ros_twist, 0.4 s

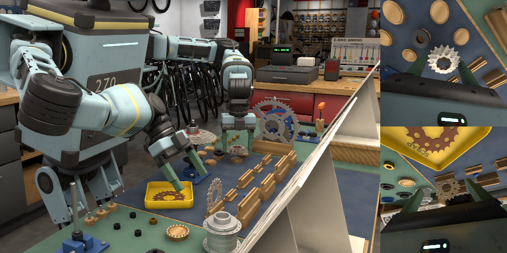R 437 -153 81, 62 -5 -78, 9 100 1, 103. L 427 222 48, 0 0 -100, 88 47 0, 75. Camera 833 -931 451, -44 86 -26, 89 45 0

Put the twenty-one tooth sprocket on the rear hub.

right_twist: {linear: {x: 0.042, y: 0.002, z: 0.002}, angular: {x: -0.04, y: -0.39, z: 0.11}}
right_gripper: {position: 0.100}
left_twist: {linear: {x: 0.000, y: 0.000, z: 0.000}, angular: {x: 0.00, y: 0.00, z: 0.00}}
left_gripper: {position: 0.065}
